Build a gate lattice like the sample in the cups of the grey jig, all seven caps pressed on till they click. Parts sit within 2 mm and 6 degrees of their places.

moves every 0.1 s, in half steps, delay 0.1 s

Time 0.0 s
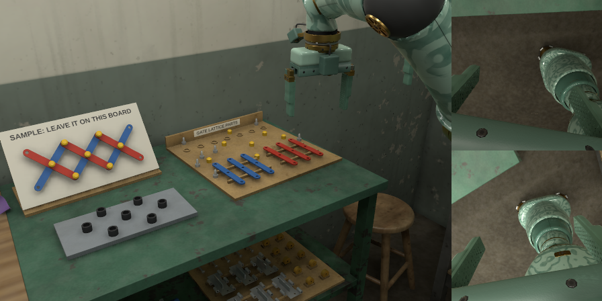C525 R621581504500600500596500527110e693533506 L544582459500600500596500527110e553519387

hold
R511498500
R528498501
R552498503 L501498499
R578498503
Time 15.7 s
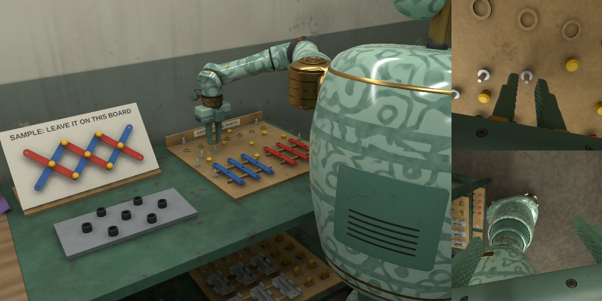C525 R675581474500600500582500443110e715539415 L486651574500600500584500555021e553574559

L499522499
L499516499
L499510499
hold
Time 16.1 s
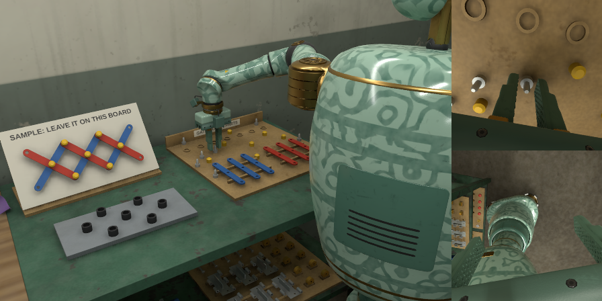C525 R675581474500600500582500443110e715539415 L486655574500600500584500555021e552577559

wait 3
L500498500500500500496
hold
hold
L501500499500500500496
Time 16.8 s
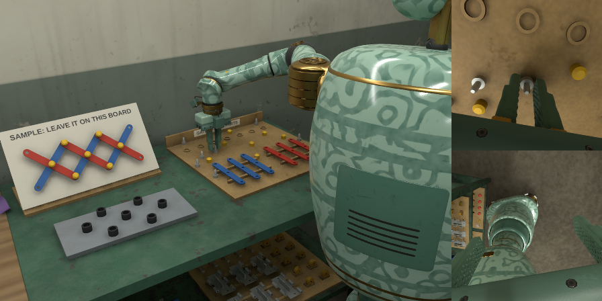C525 R675581474500600500582500443110e715539415 L485655574500600500584500555017e552577559

hold
L500500500500500500496
hold
L499500499500500500497
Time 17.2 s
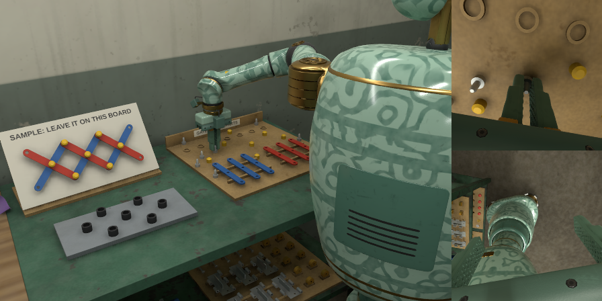C525 R675581474500600500582500443110e715539415 L486655574500600500584500555009e552577559

hold
hold
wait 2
L500490500
L500478500
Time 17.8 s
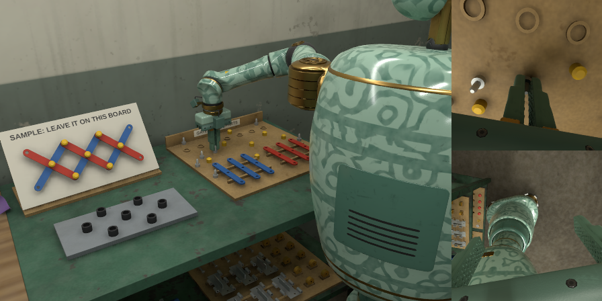C525 R675581474500600500582500443110e715539415 L486655574500600500584500555007e552577559

L500460500
L497446494
L488438476
L474442453
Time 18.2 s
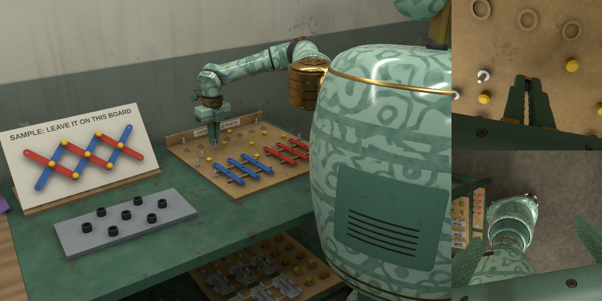C525 R675581474500600500582500443110e715539415 L485648574500600500584500555007e553573559

L459462431
L451480420
L448492411
L450498413
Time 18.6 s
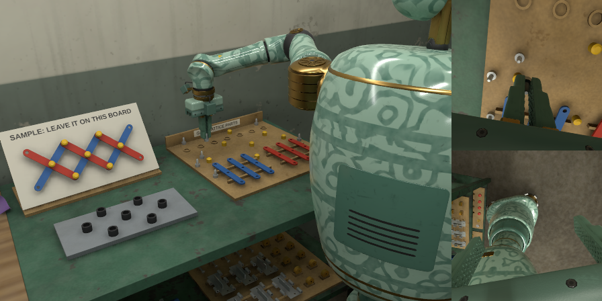C525 R675581474500600500582500443110e715539415 L478640561500600500584500555007e549568559

L448500411
L448498411
L448498411
L450500413
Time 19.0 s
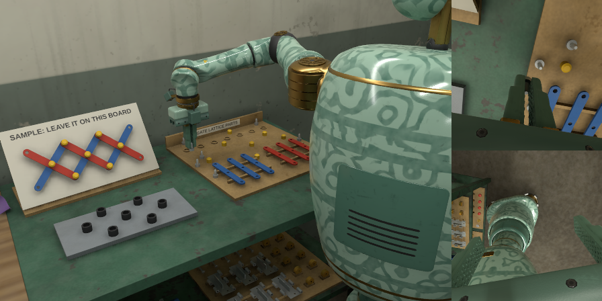C525 R675581474500600500582500443110e715539415 L466639540500600500584499555007e533570558

L448500411
L450500413
L450500413
L450502413
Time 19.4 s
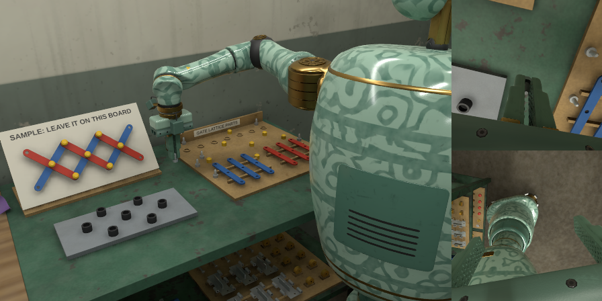C525 R675581474500600500582500443110e715539415 L457639524501600500584499555007e521572555

L450500413
L450500413
L448498411
L448498411
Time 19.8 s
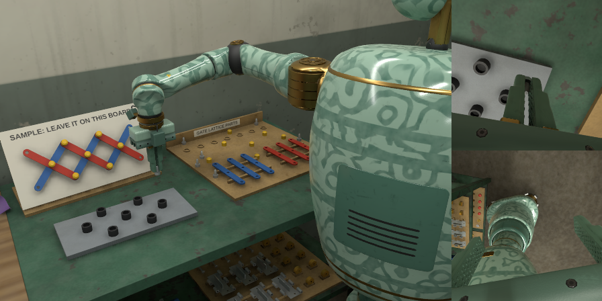C525 R675581474500600500582500443110e715539415 L447640506501600500584499555007e505573548

L450498413
L451502414
L455510424
L465518437
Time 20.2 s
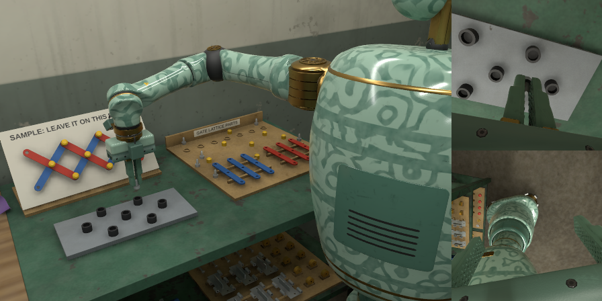C525 R675581474500600500582500443110e715539415 L436640487501600500584499555007e489574536

L478528460
L490534484
L499532499
L501524501
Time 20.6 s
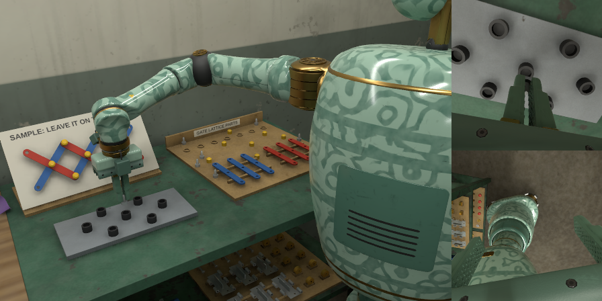C525 R675581474500600500582500443110e715539415 L431645478501600500584499555007e482575527

L500512500
hold
hold
hold
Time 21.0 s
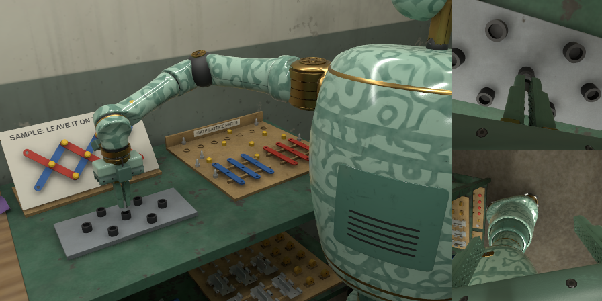C525 R675581474500600500582500443110e715539415 L431649478500600500584500555007e482575527

L500502500
L501506499
L501508499
L501506499
L499504499
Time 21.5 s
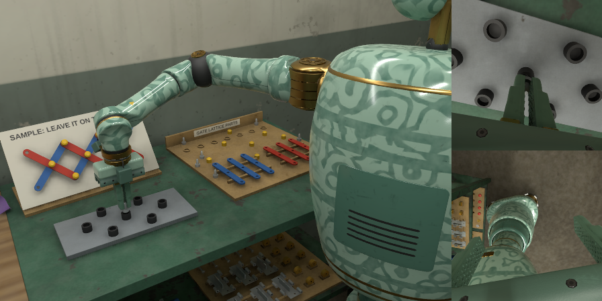C525 R675581474500600500582500443110e715539415 L431650478500600500584500555007e482575527

hold
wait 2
L500500500
L500502500
L500504500
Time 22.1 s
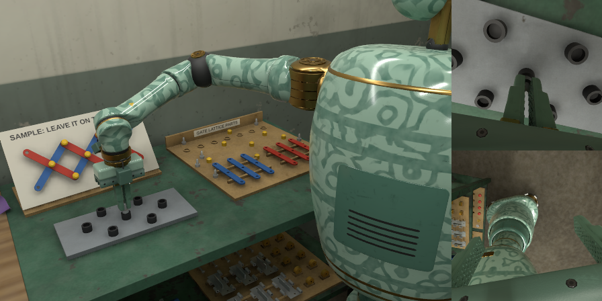C525 R675581474500600500582500443110e715539415 L431650478500600500584500555007e481575527

L500506500
L500506500
L501504499
L501504499
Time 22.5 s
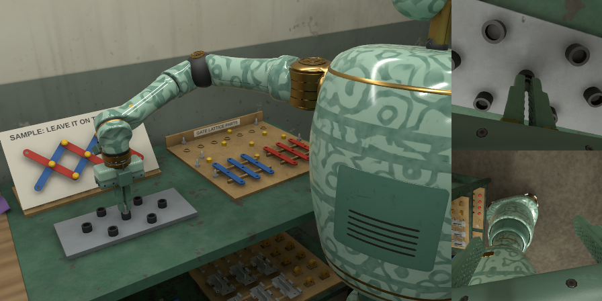C525 R675581474500600500582500443110e715539415 L431652478500600500584500555007e481575526

L500504500
hold
hold
hold
L500500500500500500511
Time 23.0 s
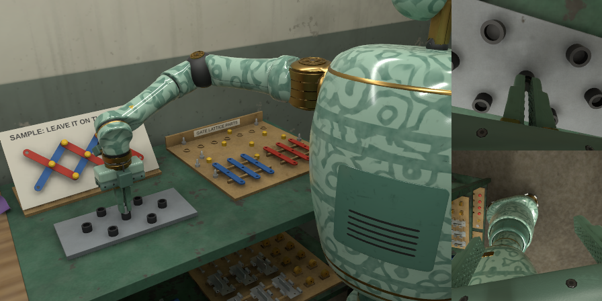C525 R675581474500600500582500443110e715539415 L431652478500600500584500555007e481575526

hold
hold
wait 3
L499490499
L501478499
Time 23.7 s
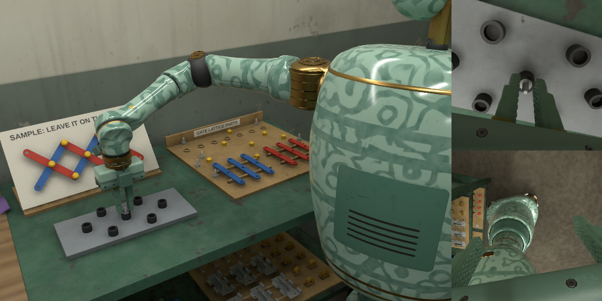C525 R675581474500600500582500443110e715539415 L431652478500600500584500555018e481575526

L506462503
L514452512
L536460535
L557476554
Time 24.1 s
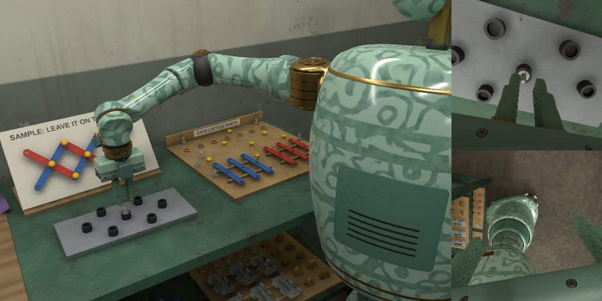C525 R675581474500600500582500443110e715539415 L433645479500600500584500555018e483575529

L569488567
L575496570
L576500571
L576500568e586500556
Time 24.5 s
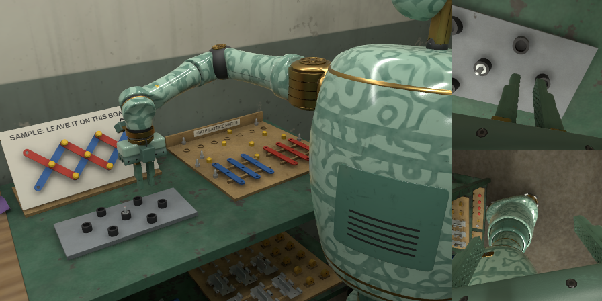C525 R675581474500600500582500443110e715539415 L446642492499600500584500555018e497574542

L579500571
L576500571
L578502572
L576500571
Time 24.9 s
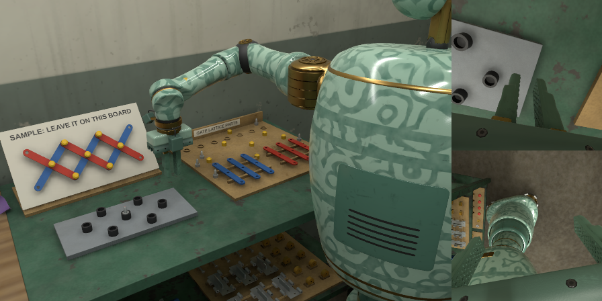C525 R675581474500600500582500443110e715539415 L461642506499600500584501555018e515573553

L576500568
L576502568
L573508565
L565516559
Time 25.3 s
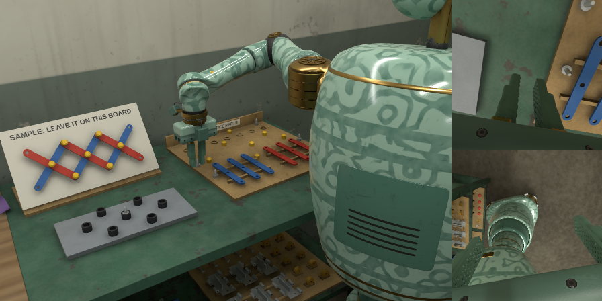C525 R675581474500600500582500443110e715539415 L477642521500600500584500555018e537570558

L543534542
L519548520
L506546506
L501534501501500499500
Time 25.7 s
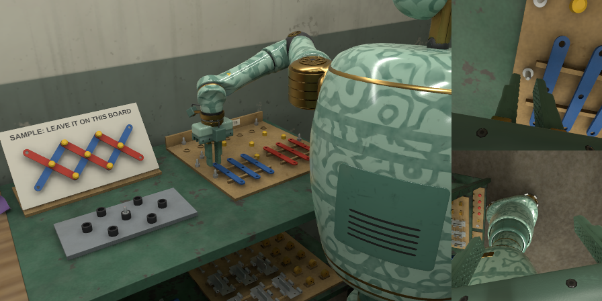C525 R675581474500600500582500443110e715539415 L487650530500600500584500555018e549572559

L500524500
L500518500
L499510499
hold
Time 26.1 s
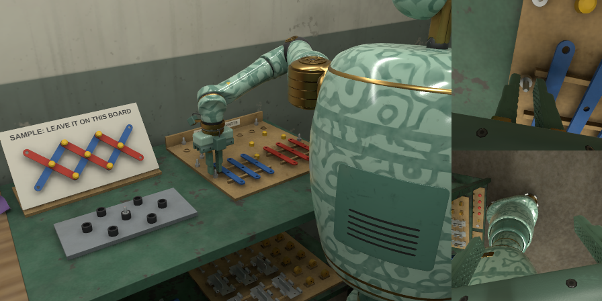C525 R675581474500600500582500443110e715539415 L487655531500600500584499555018e548574559

hold
hold
hold
L500500500500500500496
hold
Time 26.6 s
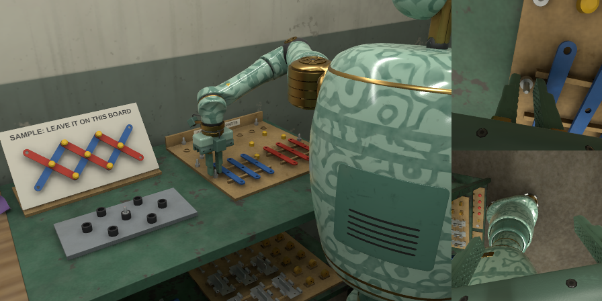C525 R675581474500600500582500443110e715539415 L487655531500600500584499555017e548574559

L500500500500500500496
hold
L500498500500500500497
hold
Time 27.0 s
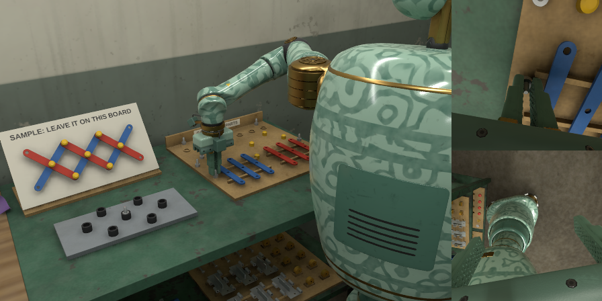C525 R675581474500600500582500443110e715539415 L487655531500600500584499555006e548574559

hold
hold
L499490499
L499476499
L499456496
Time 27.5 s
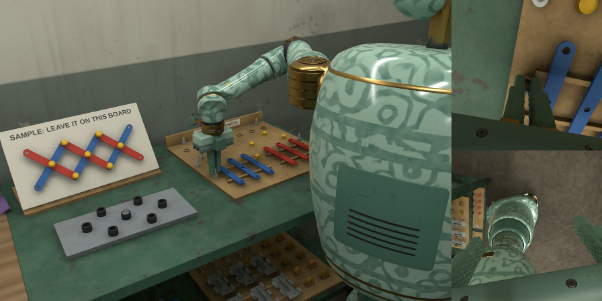C525 R675581474500600500582500443110e715539415 L487654531500600500584500555007e548573559

L492442491
L468444472
L443456452
L424476437
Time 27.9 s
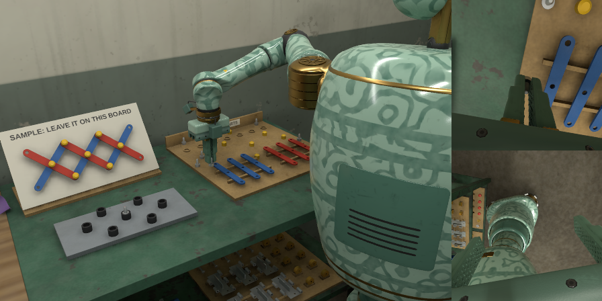C525 R676581474500600500582500443110e715539415 L483643527500600500584500555007e546568559

L417490433
L415496429
L418498429
L418498429
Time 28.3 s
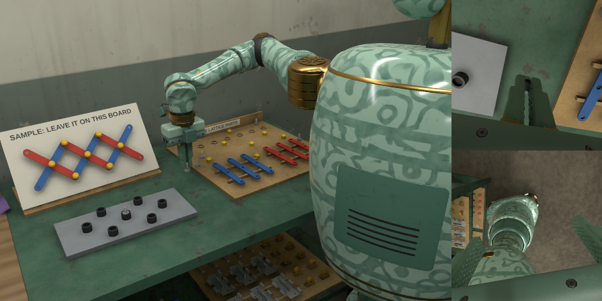C525 R675581474500600500582500443110e715539415 L466641513501600500584499555007e525570556

L418500429
L418500429
L418500432
L417498433
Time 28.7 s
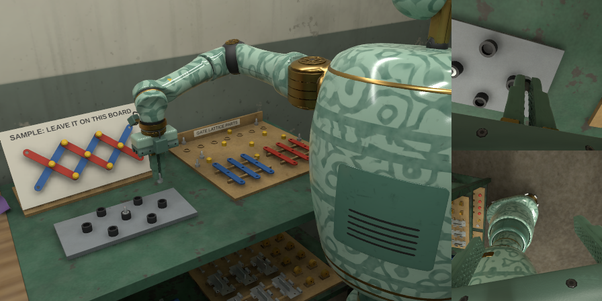C525 R675581474500600500582500443110e715539415 L449641498501600500584499555007e504572547

L417498433
L418500432
L418500432
L415500429
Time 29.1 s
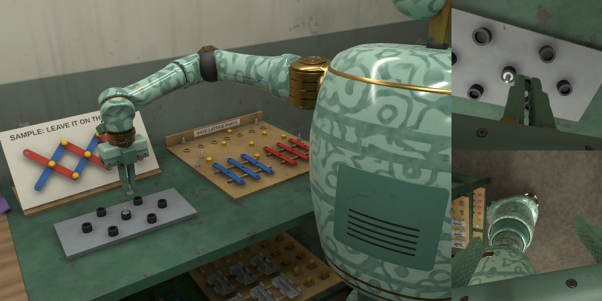C525 R675581474500600500582500443110e715539415 L432641484501600500584499555007e487573533

L414500430
L419506433
L429512443
L450526462
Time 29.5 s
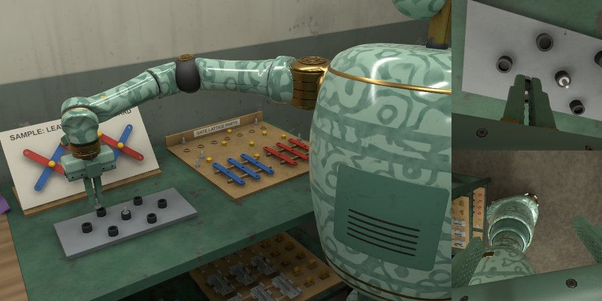C525 R675581474500600500582500443110e715539415 L415642469502600500584499555007e474574513

L472540482
L489538497
L497526503
L499512501
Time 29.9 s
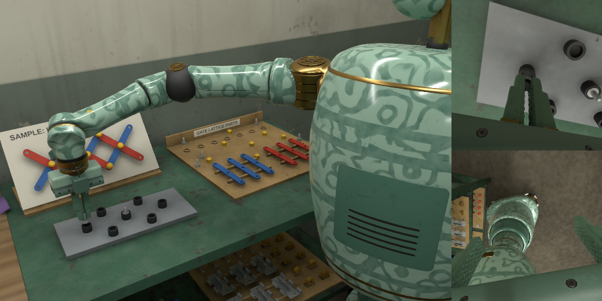C525 R675581474500600500582500443110e715539415 L410649465501600500584499555007e470577502

L499504501
hold
hold
hold
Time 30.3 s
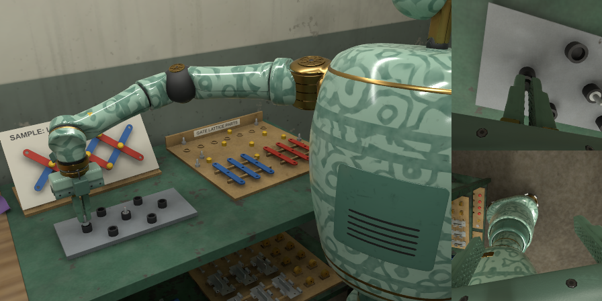C525 R675581474500600500582500443110e715539415 L410650465501600500584499555007e470577502

L500500500
hold
L501502501
L501504501
hold
L500500500
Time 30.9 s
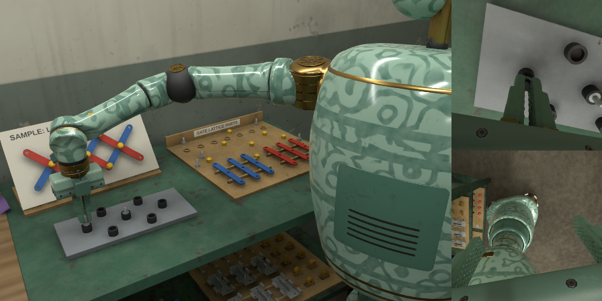C525 R675581474500600500582500443110e715539415 L410650465500600500584499555007e470577502

hold
hold
L500498500
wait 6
L499500499
hold
L499502499
L500502500
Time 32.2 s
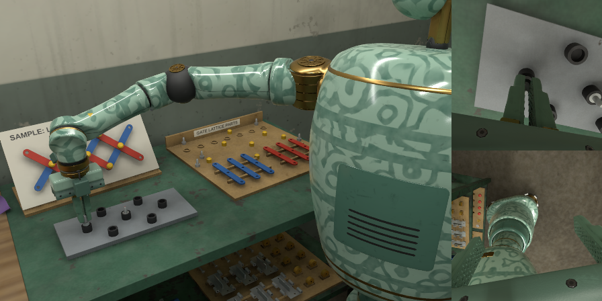C525 R675581474500600500582500443110e715539415 L410650465500600500584499555007e470578502

hold
hold
hold
L501500499
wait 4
L500502500
hold
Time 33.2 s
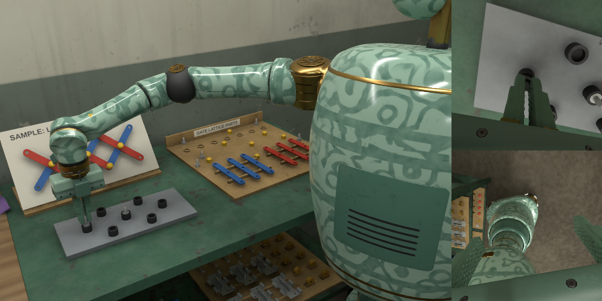C525 R675581474500600500582500443110e715539415 L410651465500600500584499555007e470578502

L501504499
L501504499
L500506500
hold
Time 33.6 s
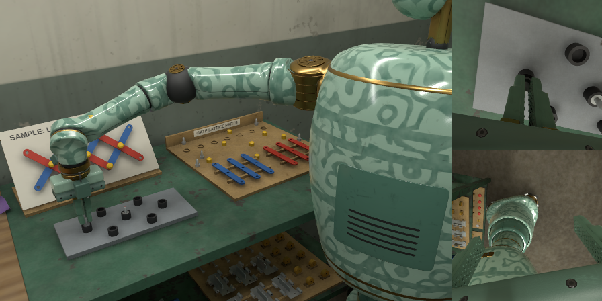C525 R675581474500600500582500443110e715539415 L410651465500600500584499555007e470578502

L500502500
hold
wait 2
L500500500500500500513
hold
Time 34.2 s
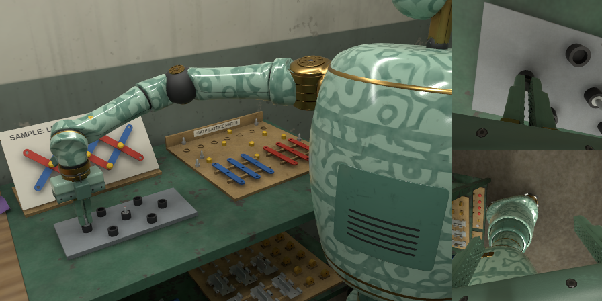C525 R675581474500600500582500443110e715539415 L410652465500600500584499555007e470578502

hold
hold
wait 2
L499488499
L500476500
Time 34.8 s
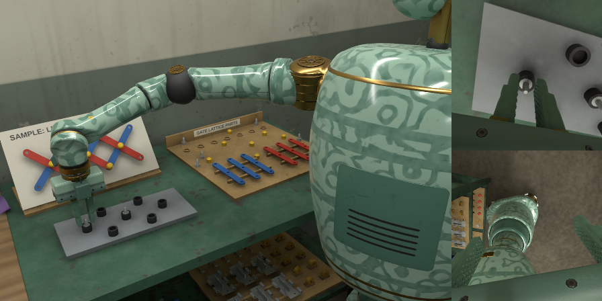C525 R675581474500600500582500443110e715539415 L410652466500600500584499555020e470578502

L507460507
L517452520
L536462546
L554478568
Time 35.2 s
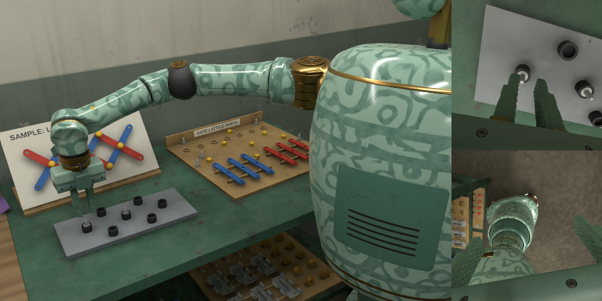C525 R675581474500600500582500443110e715539415 L412645467500600500584500555020e471576506

L562490582
L566496586
L567500588e564502588
L566502586
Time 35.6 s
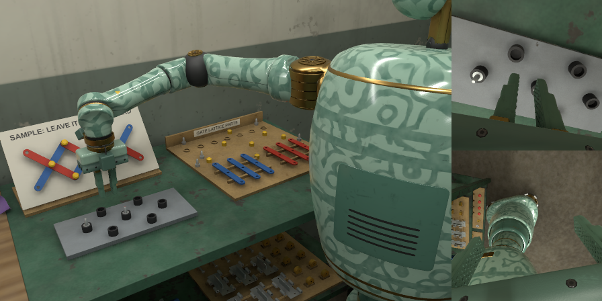C525 R675581474500600500582500443110e715539415 L423642483500600500584500555020e481574526

L565500585
L566498586
L565500585
L565500585
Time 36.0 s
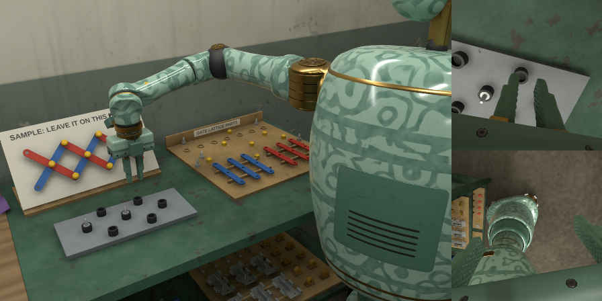C525 R675581474500600500582500443110e715540415 L437642501500600500584500555020e496573542

L565500585
L566500586
L566500584
L565502585
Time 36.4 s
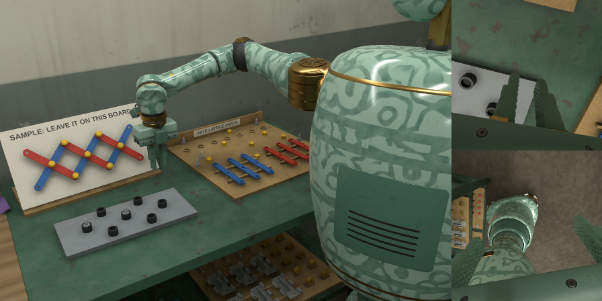C525 R675581474500600500582500443110e715540415 L450642519500600500584500555020e513571552

L565500585
L565500585
L562502582
L558510578
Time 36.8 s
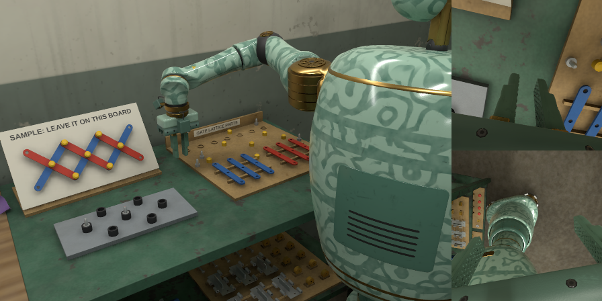C525 R675581474500600500582500443110e715540415 L464642537500600500584500555020e531569558

L541532555
L521550527
L505550511
L500536503
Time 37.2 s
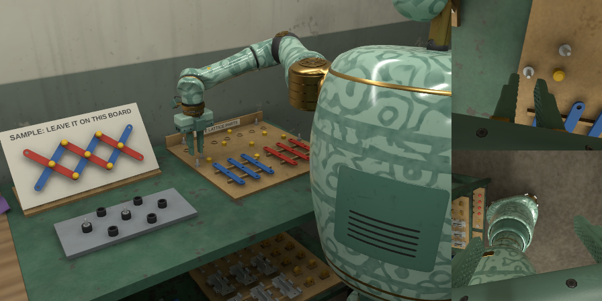C525 R676581474500600500582500443110e715540415 L472648549500600500584500555020e540571559

L500526500
L501520499
L500510500
hold
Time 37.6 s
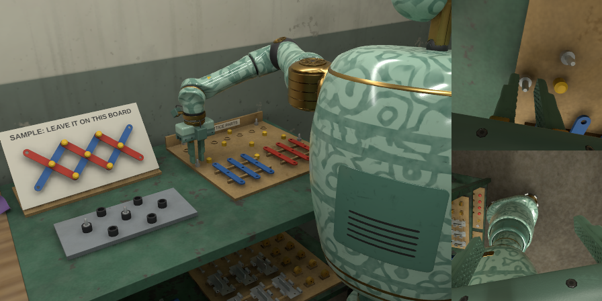C525 R675581474500600500582500443110e715540415 L473655549501600500584499555020e540574559

hold
hold
hold
L499500499500500500496
hold
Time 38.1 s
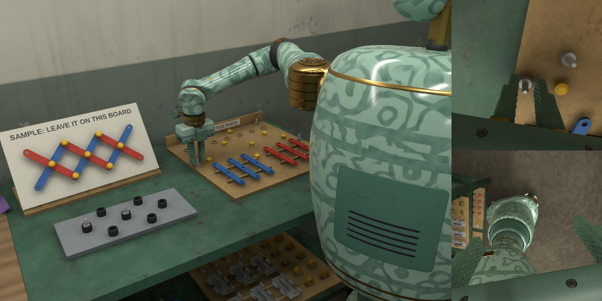C525 R675581474500600500582500443110e715540415 L473655549500600500584499555019e539574559

L500500500500500500496
hold
L500498500500500500497
hold
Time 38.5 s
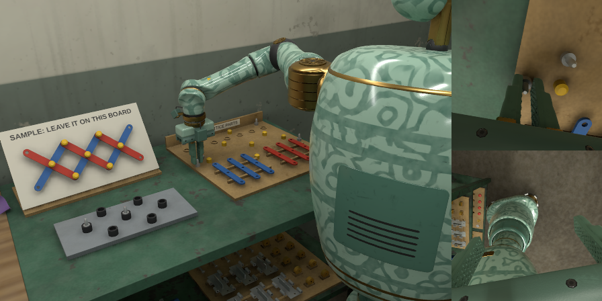C525 R675581474500600500582500443110e715540415 L473655549500600500584499555008e539574559

L500498497500500500497
hold
L500500500
hold
hold
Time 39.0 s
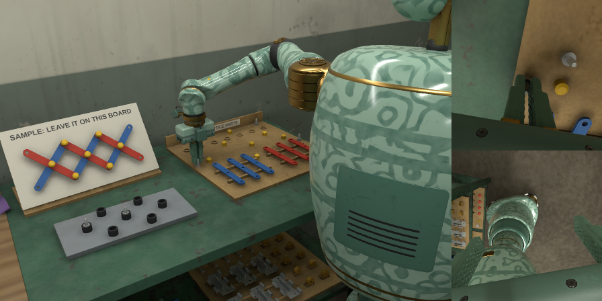C525 R675581474500600500582500443110e715540415 L473655549500600500584500555006e539574559

hold
L499488499
L499476499
L497458497
L493444490
